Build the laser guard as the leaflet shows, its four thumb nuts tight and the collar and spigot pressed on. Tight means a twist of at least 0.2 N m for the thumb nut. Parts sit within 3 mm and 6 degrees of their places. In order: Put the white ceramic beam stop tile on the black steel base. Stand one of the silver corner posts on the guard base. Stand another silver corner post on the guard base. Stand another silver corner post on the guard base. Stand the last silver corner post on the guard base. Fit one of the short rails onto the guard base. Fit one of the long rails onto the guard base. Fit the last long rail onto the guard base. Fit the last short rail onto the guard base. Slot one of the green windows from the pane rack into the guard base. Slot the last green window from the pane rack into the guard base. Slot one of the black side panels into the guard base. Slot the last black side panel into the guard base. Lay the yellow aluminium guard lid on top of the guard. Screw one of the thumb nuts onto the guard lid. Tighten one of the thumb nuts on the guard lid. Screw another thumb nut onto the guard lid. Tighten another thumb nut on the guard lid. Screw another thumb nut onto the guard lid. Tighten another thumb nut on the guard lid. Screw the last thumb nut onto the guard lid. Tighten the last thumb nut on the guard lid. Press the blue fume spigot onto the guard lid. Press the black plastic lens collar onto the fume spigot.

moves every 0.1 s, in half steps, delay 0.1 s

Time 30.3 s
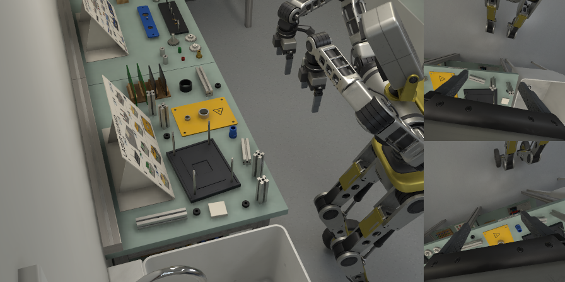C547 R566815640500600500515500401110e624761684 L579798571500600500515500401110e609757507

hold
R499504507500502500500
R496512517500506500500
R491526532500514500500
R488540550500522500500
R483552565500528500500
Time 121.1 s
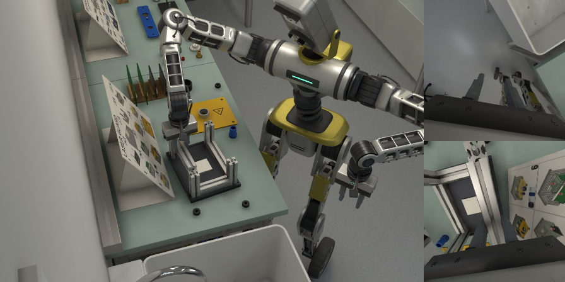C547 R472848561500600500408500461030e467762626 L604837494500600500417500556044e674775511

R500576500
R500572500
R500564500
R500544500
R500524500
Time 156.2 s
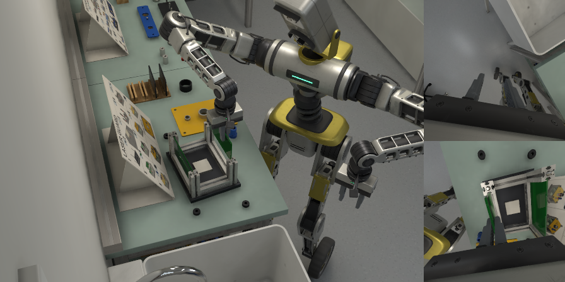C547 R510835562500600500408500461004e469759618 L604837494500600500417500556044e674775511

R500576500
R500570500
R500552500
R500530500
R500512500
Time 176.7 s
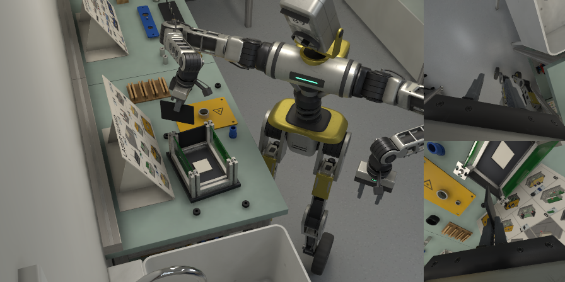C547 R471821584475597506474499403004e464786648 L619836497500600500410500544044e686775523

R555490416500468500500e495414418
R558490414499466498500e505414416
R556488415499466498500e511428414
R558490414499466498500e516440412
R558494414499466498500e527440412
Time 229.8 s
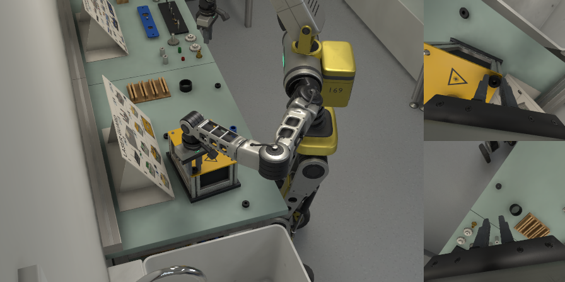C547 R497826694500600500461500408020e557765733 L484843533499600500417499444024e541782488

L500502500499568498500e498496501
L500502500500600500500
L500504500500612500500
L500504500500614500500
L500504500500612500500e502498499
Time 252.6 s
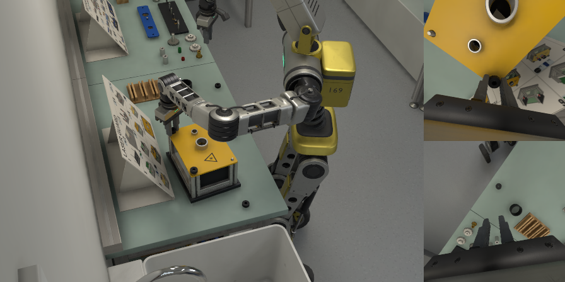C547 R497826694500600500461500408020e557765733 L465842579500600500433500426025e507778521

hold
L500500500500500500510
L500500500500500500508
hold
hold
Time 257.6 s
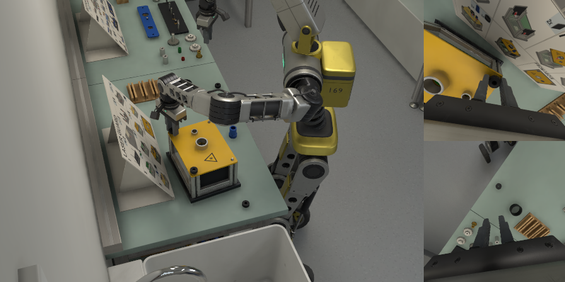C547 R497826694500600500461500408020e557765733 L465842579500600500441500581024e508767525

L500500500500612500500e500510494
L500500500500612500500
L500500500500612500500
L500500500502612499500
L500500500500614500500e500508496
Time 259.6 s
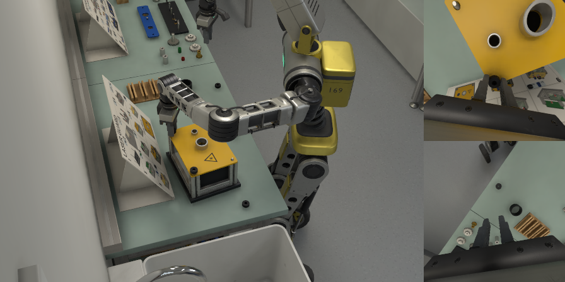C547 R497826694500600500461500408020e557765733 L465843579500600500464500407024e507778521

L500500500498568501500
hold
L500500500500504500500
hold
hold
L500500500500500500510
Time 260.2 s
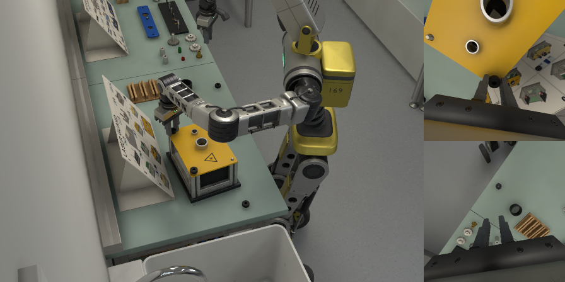C547 R497826694500600500461500408020e557765733 L465843579500600500430500428024e507779521

L500500500500500500509
hold
hold
L500500500500492500500
L500500500500454500500
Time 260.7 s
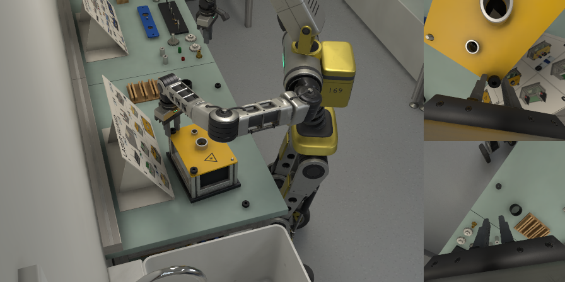C547 R497826694500600500461500408020e557765733 L465843579500600500431500428033e507779521

L500500500500412500500
L500500500500392500500
L500500500500388500500e501488502
L500500500500388500500
L500500500500388500500
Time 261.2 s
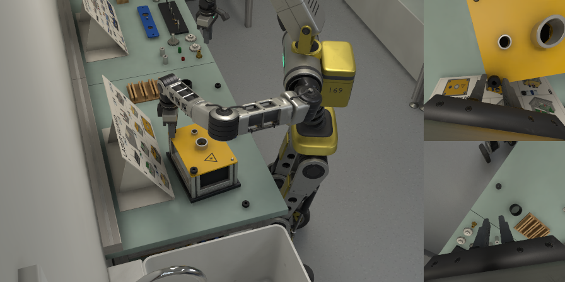C547 R497826694500600500461500408020e557765733 L465843579500600500518500402033e507777522

L502500499500388500500
L500500500500388500500
L500500500500386500500e500490504
L500500500500386500500
L500500500500388500500
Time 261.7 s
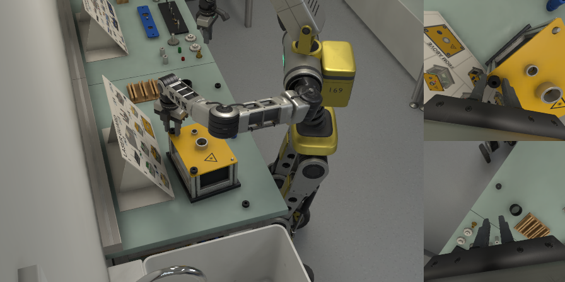C547 R497826694500600500461500408020e557765733 L465843579500600500590500456033e507776522

L500500500500388500500e501486504
L500500500500388500500
L500498500500388500500
L500500500500388500500
L500500500500386500500
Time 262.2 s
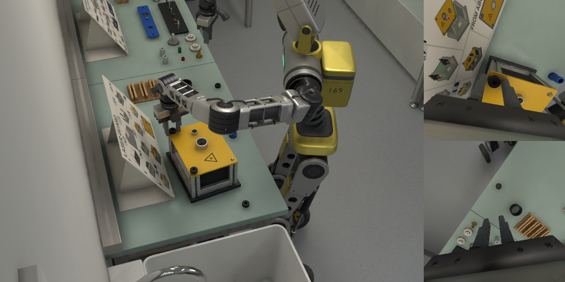C547 R497826694500600500461500408020e557765733 L465843579500600500584500554033e507773523

L500500500500386500500e502482506
L500500500500388500500
L500500500500388500500
L500500500500388500500
L500500500500388500500
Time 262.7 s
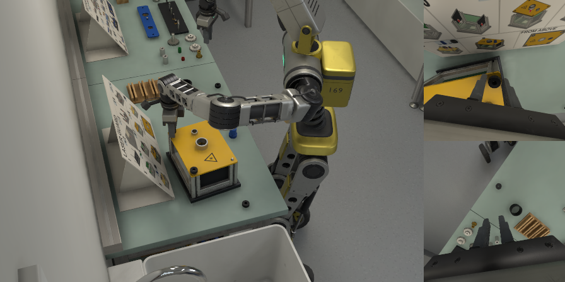C547 R497826694500600500461500408020e557765733 L465843579500600500496500600033e508770524

L500500500500388500500
L500500500500388500500e502480510
L500500500500388500500
L500500500500386500500
L500500500500386500500
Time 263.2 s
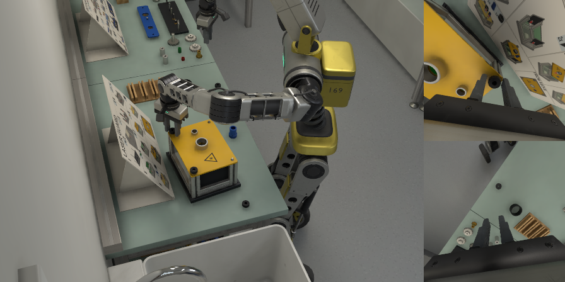C547 R497826694500600500461500408020e557765733 L465843579500600500412500547033e508766525

L500500500499388498500
L500498500499396498500
L500500500500434500500
L500500500500474500500
L500500500500496500500
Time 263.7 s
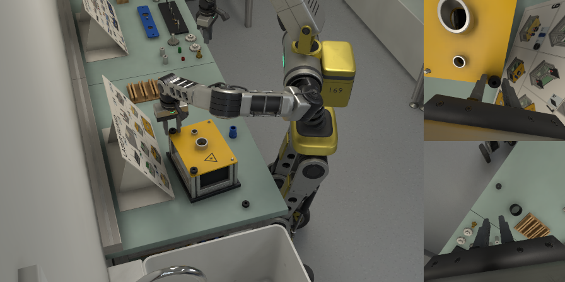C547 R497826694500600500461500408020e557765733 L465843579500600500405500468033e508763528

L500500500500500500467
L500500500
hold
hold
L500500500500508500500
L500500500500548500500
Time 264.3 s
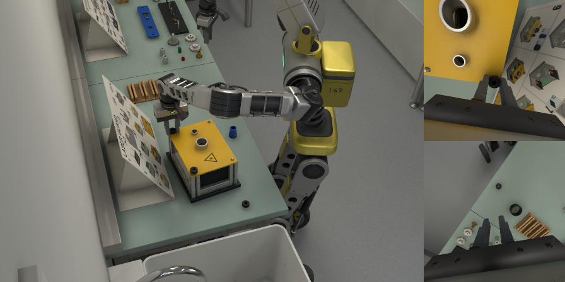C547 R497826694500600500461500408020e557765733 L465843579500600500405500468024e508763528

L500500500500588500500
L500500500500608500500e499512492
L500500500500612500500
L500500500500612500500
L500500500500612500500
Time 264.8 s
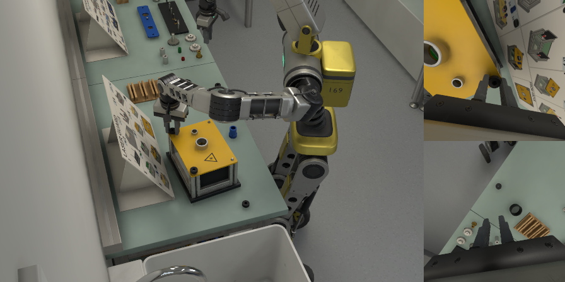C547 R497826694500600500461500408020e557765733 L465843579500600500408500540024e508765526

L500500500500612500500
L500500500500612500500e500510494
L500500500500612500500
L500500500500614500500
L500500500500614500500
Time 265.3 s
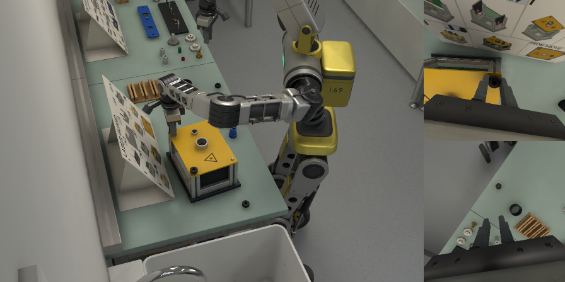C547 R497826694500600500461500408020e557765733 L465843579500600500487500599024e508769524

L500500500500612500500
L500500500500612500500e499506498
L500500500500612500500
L500500500500612500500
L500500500500612500500
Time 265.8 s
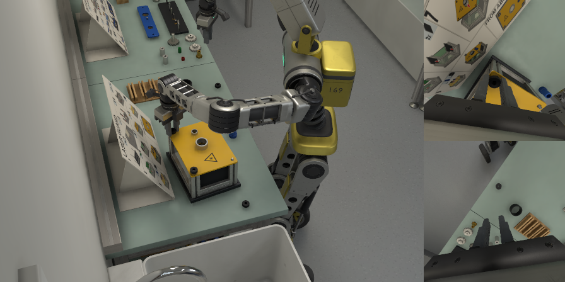C547 R497826694500600500461500408020e557765733 L465843579500600500579500561024e507772523

L500500500500614500500
L500500500500614500500e499508498
L500500500500612500500
L500500500500612500500
L500500500500612500500
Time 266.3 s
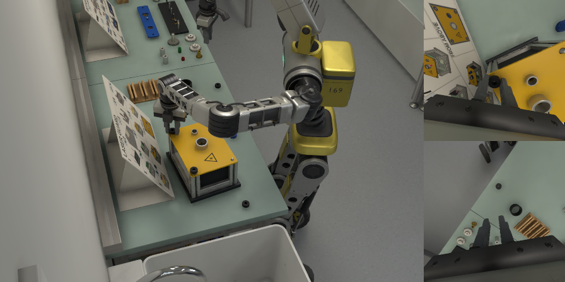C547 R497826694500600500461500408020e557765733 L465843579500600500593500463024e507775522

L500500500500612500500e500502500
L500500500500614500500
L500500500500614500500
L500500500500612500500
L500500500500612500500
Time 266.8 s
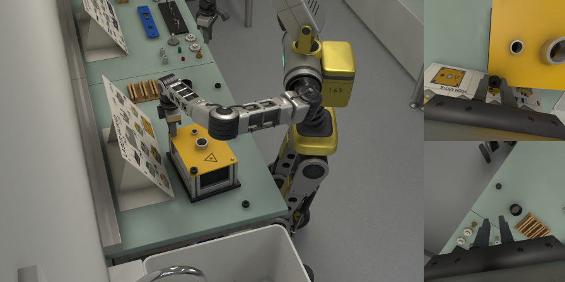C547 R497826694500600500461500408020e557765733 L465843579500600500515500401024e507777521

L500500500500612500500e500500500
L500500500500606500500
L500500500500566500500
L500500500500524500500
hold
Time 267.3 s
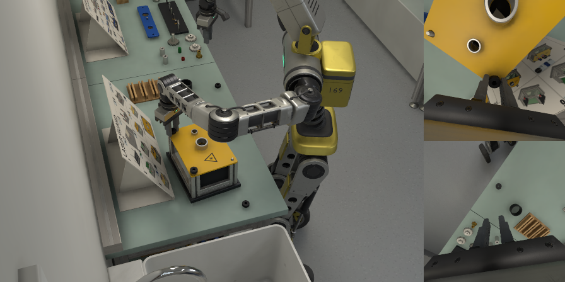C547 R497826694500600500461500408020e557765733 L465843579500600500432500426024e507779521

hold
L500500500500500500510
L500500500500500500509
hold
hold
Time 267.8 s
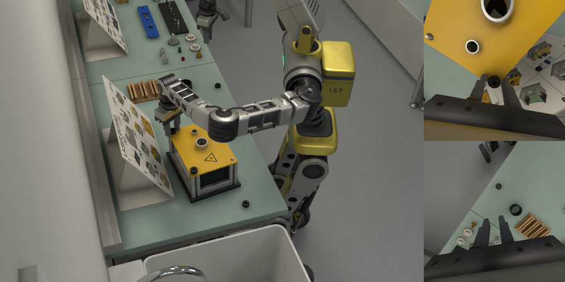C547 R497826694500600500461500408020e557765733 L465843579500600500431500428033e507779521

L500500500500492500500
L500500500500456500500
L500500500500416500500
L500500500500394500500
L500500500500390500500
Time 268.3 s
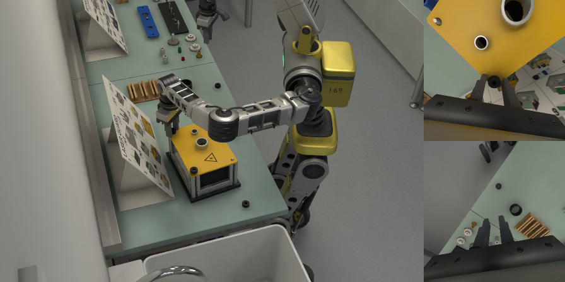C547 R497826694500600500461500408020e557765733 L465843579500600500457500410033e507779521

L500500500500390500500e501490502
L500500500500390500500
L500500500500390500500
L500500500500390500500e501490502
L500498500500392500500
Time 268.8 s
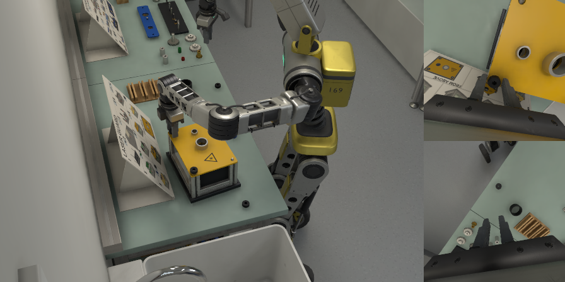C547 R497826694500600500461500408020e557765733 L465843579500600500554500416033e507777522

L500500500500392500500
L500500500500390500500
L500500500500390500500e501488504
L500500500500390500500
L500500500500390500500
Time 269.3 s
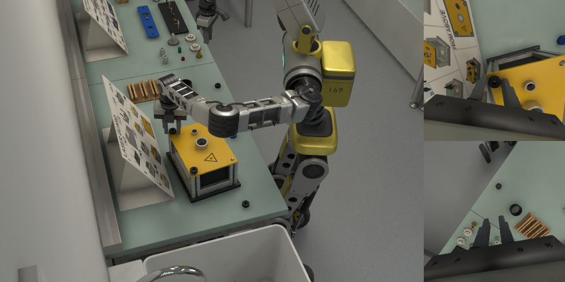C547 R497826694500600500461500408020e557765733 L465843579500600500600500500033e507774522

L500500500500390500500
L500500500500390500500
L500500500500390500500e501484504
L500500500500390500500
L500500500500390500500
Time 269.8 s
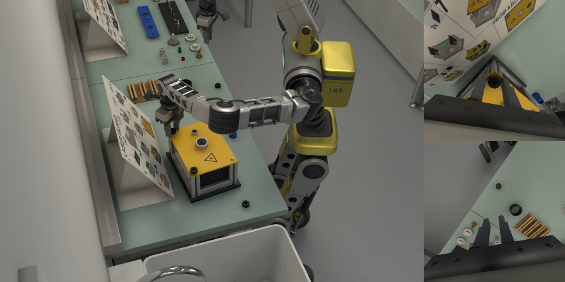C547 R497826694500600500461500408020e557765733 L465843579500600500552500585033e507772523

L502500499500392500500
L500500500500392500500
L500500500500390500500e502480510
L500500500500390500500
L500498500500390500500
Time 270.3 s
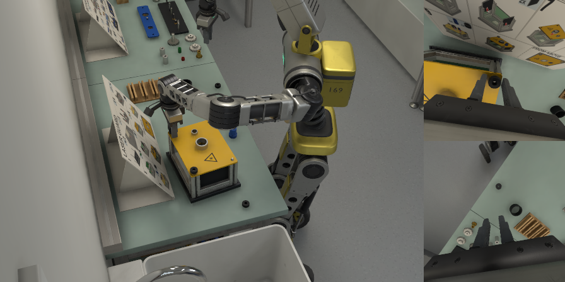C547 R497826694500600500461500408020e557765733 L465843579500600500456500590033e508768524

L500500500499390498500
L498500501500398500500
L500500500500436500500
L502500499500476500500
hold
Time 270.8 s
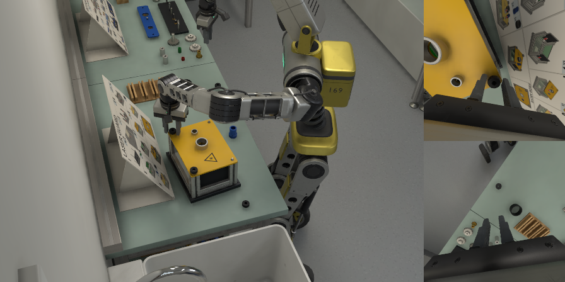C547 R497826694500600500461500408020e557765733 L465843579500600500403500524033e508765526

L500500500500500500467
hold
hold
hold
L500500500500508500500
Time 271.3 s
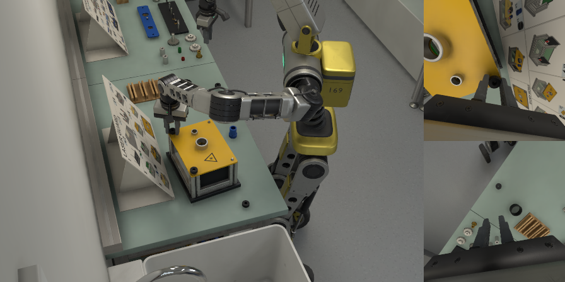C547 R497826694500600500461500408020e557765733 L465843579500600500402500522024e508765526

L500500500499546498500
L500500500500586500500
L500500500500604500500
L500500500500608500500
L500500500500610500500e497508499
